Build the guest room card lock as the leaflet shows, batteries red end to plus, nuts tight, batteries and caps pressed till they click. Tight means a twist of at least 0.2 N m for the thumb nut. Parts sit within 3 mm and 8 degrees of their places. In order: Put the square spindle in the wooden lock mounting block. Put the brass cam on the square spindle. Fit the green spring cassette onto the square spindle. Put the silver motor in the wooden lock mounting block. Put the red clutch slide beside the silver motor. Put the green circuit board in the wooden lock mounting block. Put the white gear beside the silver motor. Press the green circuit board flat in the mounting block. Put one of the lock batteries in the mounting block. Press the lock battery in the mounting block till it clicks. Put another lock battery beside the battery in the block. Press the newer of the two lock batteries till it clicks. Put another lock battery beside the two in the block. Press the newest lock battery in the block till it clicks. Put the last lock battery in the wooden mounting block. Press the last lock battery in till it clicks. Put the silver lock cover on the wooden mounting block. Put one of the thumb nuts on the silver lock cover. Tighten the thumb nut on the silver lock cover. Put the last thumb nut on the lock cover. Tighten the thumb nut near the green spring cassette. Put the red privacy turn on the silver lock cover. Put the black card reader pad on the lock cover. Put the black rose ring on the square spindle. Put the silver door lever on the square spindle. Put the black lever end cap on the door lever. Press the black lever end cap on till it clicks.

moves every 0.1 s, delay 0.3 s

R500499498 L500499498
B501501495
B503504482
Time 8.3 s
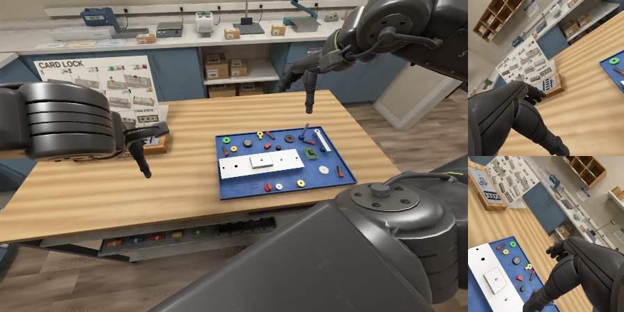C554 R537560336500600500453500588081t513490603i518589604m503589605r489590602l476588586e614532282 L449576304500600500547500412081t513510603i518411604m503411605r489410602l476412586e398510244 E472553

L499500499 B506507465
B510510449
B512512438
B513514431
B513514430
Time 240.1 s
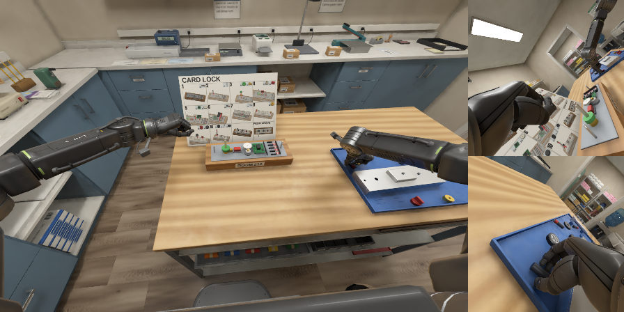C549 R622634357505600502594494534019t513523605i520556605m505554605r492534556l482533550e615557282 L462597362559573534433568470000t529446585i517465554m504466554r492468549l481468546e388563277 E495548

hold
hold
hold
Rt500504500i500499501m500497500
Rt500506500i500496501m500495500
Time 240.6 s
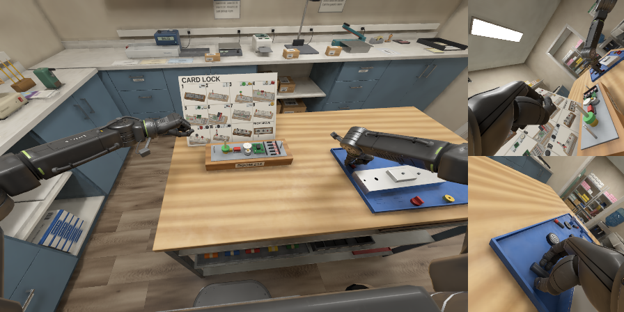C549 R622634357505600502594495534020t513523605i520556605m506557606r492534556l482533550e614557282 L462597362559573534433568470000t529446585i517465554m504466554r492468549l481468546e388563277 E495548

Rt500506500i500495500m500494500
Rt500506500i500493500m500494500
Rt500501499m500499499
Rt500506498i500497499m500497498r500500499
Rt501511496i499496498m499496498r500500498l500500498
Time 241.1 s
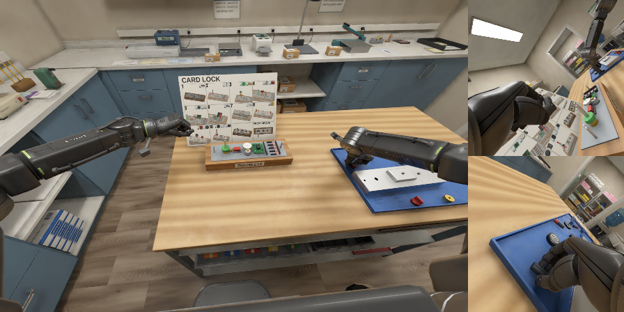C549 R622634357505600502594495534012t513527605i520552606m506552606r492534556l482533550e614557282 L462597362559573534433568470000t529446585i517465554m504466554r492468549l481468546e388563277 E495548

Rt501514496i499496498m499495498r500500497
Ri499495498l501500498
Rt501512497i499494498m500494498r500500498l501500498
Rr500500498
Rr500500498l500500498
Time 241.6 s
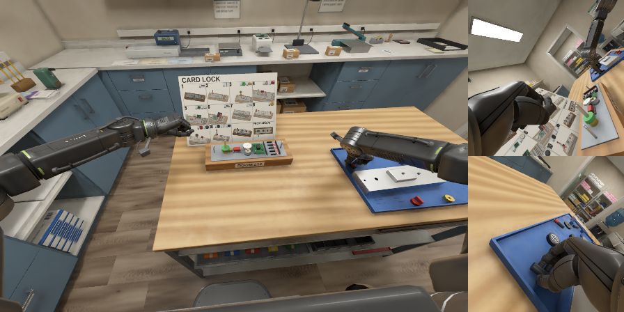C549 R622634357505600502594495534010t512529605i520551606m505552605r492534553l482533548e614557282 L462597362559573534433568470000t529446585i517465554m504466554r492468549l481468546e388563277 E495548

hold
Rr500500498l500500498
hold
R499498499
R499496499t502511496r500501498l500501498
R499494499
R500493499
R500490499
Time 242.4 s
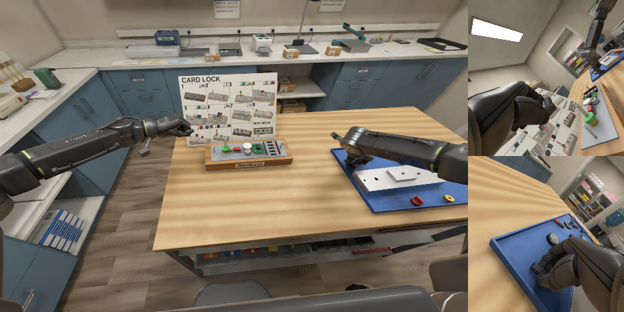C549 R622634357505600502594495534010t512529605i520551606m505552606r492534550l482533545e614557282 L462597362559573534433568470000t529446585i517465554m504466554r492468549l481468546e388563277 E495548

R500487499r500501499l500501500
R499483499
R499482499
R499485498
hold
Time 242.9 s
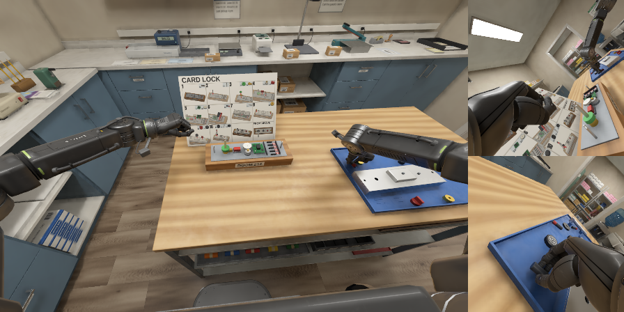C549 R622631357505600502594495534010t513529605i520551606m505551606r492535548l482534543e615556281 L462597362559573534433568470000t529446585i517465554m504466554r492468549l481468546e388563277 E495548

R499495499
hold
hold
hold
R490490501500496501500e499494501
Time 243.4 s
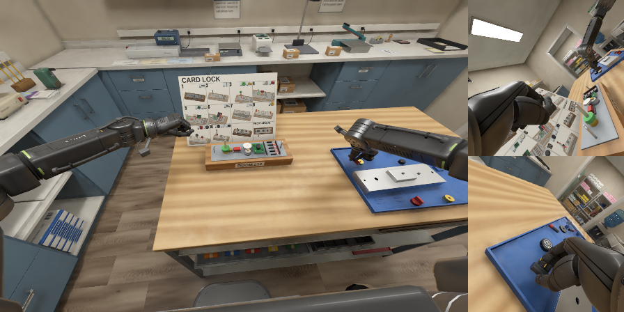C549 R622627357505600502594495534010t513529605i520551606m505551606r492535547l482535543e616555280 L462597362559573534433568470000t529446585i517465554m504466554r492468549l481468546e388563277 E495548

R480480503499491502500e499490500
R471471504499488503500
R468467503498486503500
R468466503499486503500
R467468504498486503500
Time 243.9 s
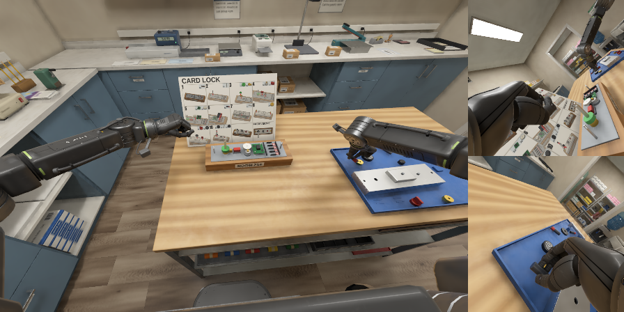C549 R618624358503600502592496539010t513529605i520551606m505551606r492535547l482535543e616554279 L462597362559573534433568470000t529446585i517465554m504466554r492468549l481468546e388564277 E495548

R464476506499483502500
R459485509499480502500
R455492511500477501500e492494511
R453494512500477501500
R452494512500476500500t500511496r499501499
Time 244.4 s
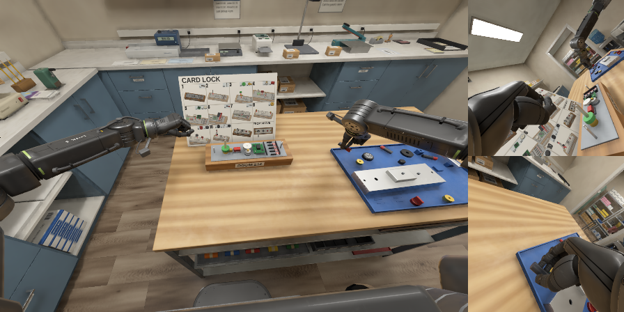C549 R605611360500600500582500557010t513529605i520551606m505551606r492535547l482535543e616550278 L462597362559573534433568470000t529446585i517465554m504466554r492468549l481468546e388564277 E495548

R452494511500476500500
R452495510500476500500
R453495510500476501500
R454495509500477501500e487495515
R455495509501476501500e486495515
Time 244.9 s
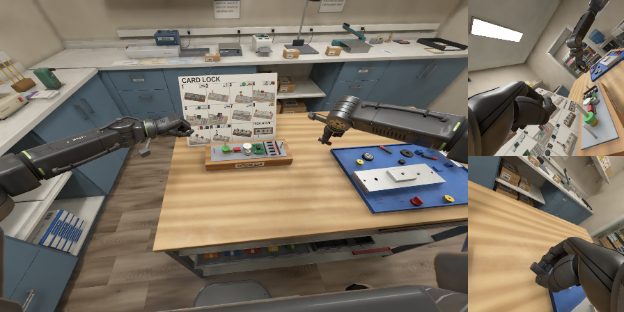C549 R588609365500600500562501579010t513529604i520551606m505551606r491536547l482535543e613548283 L462597362559573534433568470000t529446585i517465554m504466554r492468549l481468546e388564277 E495548

R454496509501476500500e484495517
R453496510501476500500e483497517
R452495511500476500500e481497518
R452496511500477501500e479498519
R454502510500480501500
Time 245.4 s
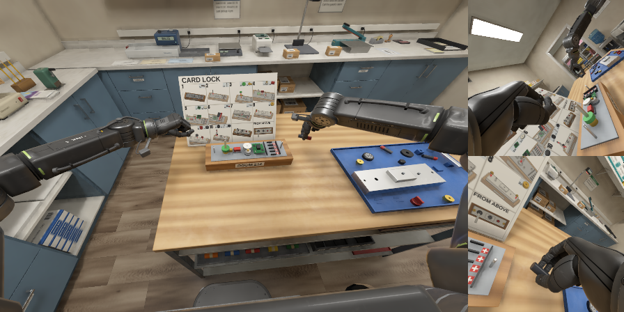C549 R567608370500600500529501596010t512529604i520551606m505551606r491536547l482535543e608546289 L462597362559573534433568470000t529446585i517465554m504466554r492468549l481468546e388564277 E495548

R455511510500483501500
R455519509500486501500
R457522509501488500500
R469521507501492500500
R484518504501495500500
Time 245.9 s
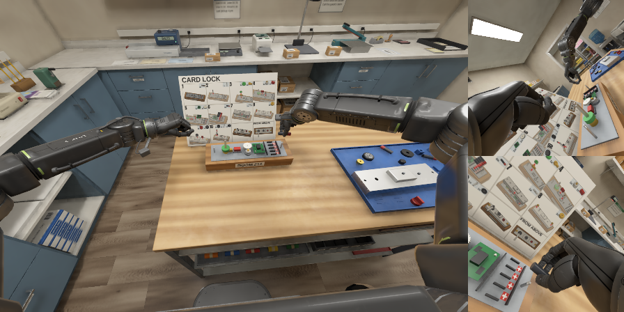C549 R548609375500600499500501600010t512529604i520551606m505551606r491536547l482535543e600546297 L462597362559573534433568470000t529446585i517465554m504466554r492468549l481468546e388563277 E495548

R495514501
R501510499
R501508499
R501507500
R500505500
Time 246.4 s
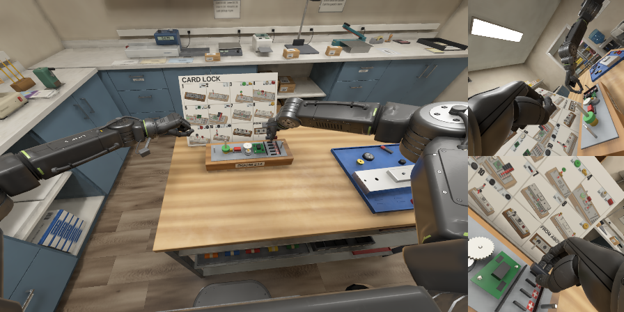C549 R539616377500600499491501600010t512529604i520551606m505551606r491536547l482535543e593550302 L462597362559573534433568470000t529446585i517465554m504466554r492468549l481468546e388563277 E495548

hold
hold
hold
hold
hold
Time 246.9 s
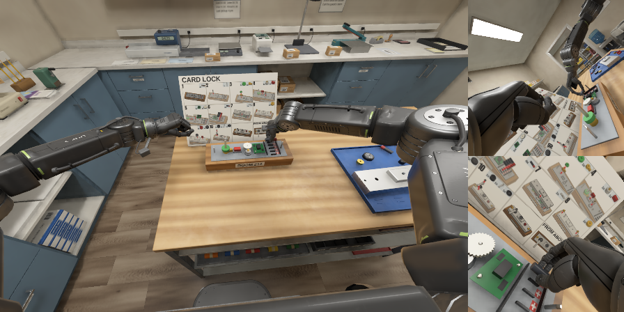C549 R539619378500600499491501600010t512529604i520551606m505551606r491536547l482535543e592551303 L462597362559573534433568470000t529446585i517465554m504466554r492468549l481468546e388563277 E495548

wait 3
R501501499
R501502499500501499500
R500503499500501498500e494497503
R499503498e493497504
R499502498501501498500t502511497i499493498e494499504
R499501498501501498500
R500501499500501498500
R500503499
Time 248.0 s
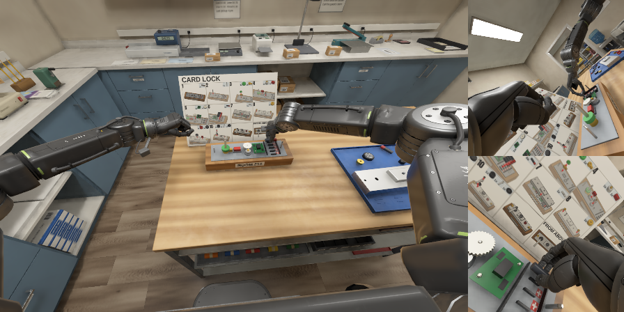C549 R539620378501600499491501600010t512529604i520551606m505551606r491536547l482535543e591551303 L462596362559573534433568470000t529446585i517465554m504466554r492468549l481468546e388563277 E495548

R500503500
R499503499
R500503499
hold
R500502499
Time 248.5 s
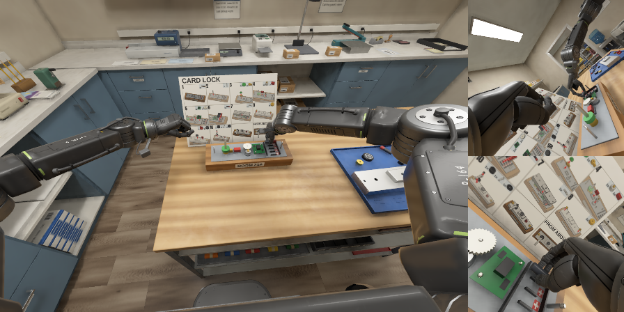C549 R539622378503600499493501600010t513528605i520551606m505551605r491536547l482535543e590552304 L462597362559573534433568470000t529446585i517465554m504466554r492468549l481468546e388564277 E495548

R500501499
R500501498
hold
hold
hold
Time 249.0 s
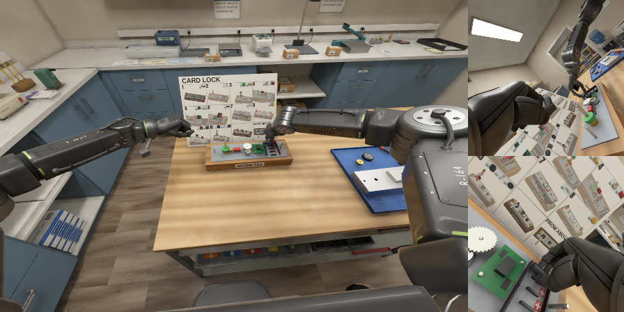C549 R539623378503600499493501600010t513528605i520551606m505551605r491536547l482535543e590553304 L462597362559573534433568470000t529446585i517465554m504466554r492468549l481468546e388564277 E495548

Rt501506499i499497499m500497499
Rt500499500i500499500m500499500
Ri500501500m500501500
Rt500498500i500502500m500502500
Rt500498500i500502500m500503500
R500500499t500497500i500503500m500503500
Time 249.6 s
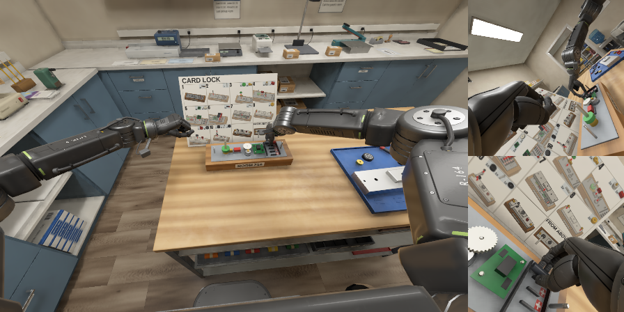C549 R539623378503600499493501600012t512527605i520552606m506552606r491536547l482535543e590553304 L462597362559573534433568470000t529446585i517465554m504466554r492468549l481468546e388564277 E495548

Rt500497500i500503500m500504500
Rm500502500r500500501l500500501
Rr501497503l500499503
Rm500499500r500498505
Ri500499500r500499503l501498504
Rr500500502l500500503
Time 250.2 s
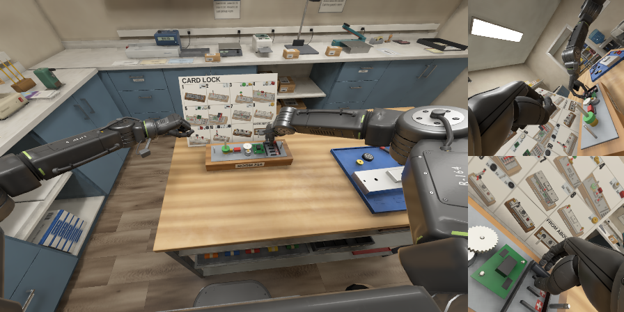C549 R539623378503600499492501600020t512523605i520556606m506556605r491536547l482535543e590553304 L462597362559573534433568470000t529446585i517465554m504466554r492468549l481468546e388564277 E495548

Rr500501503
Rl500500501
Rr500500503l500500501
hold
hold
